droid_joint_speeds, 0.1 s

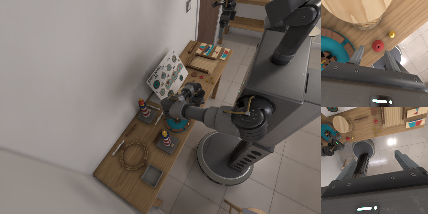R joints 157 53 -126 138 -77 40 167, 340 -348 504, 0 0 -100, 0 -100 0, 110. L joints 67 0 -111 98 -60 -35 -53, 376 -41 65, 14 -20 -97, -82 -58 0, 58. Torso joints 884. Base. Camera 166 597 1118, 36 -41 -84, -87 -48 -14

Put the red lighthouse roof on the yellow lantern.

[0.00, 0.00, 0.00, 0.00, 0.00, 0.00, -0.01, 0.00, -0.06, -0.12, -0.01, -0.14, 0.01, -0.01, -0.01, 0.48, 0.000, 0.000, 0.000, 0.00]
